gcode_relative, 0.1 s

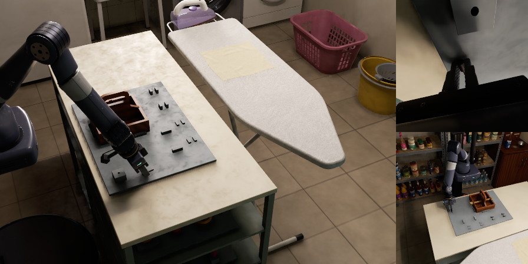R 485 -271 31, 34 4 -94, -11 99 0, 12. Base. Camera 175 -1435 1198, 31 70 -64, 91 -42 -2

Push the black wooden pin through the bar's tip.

G91 G1 X0.2 Y10.5 Z13.3 A0.6 B1.5 C2.9 S0.0
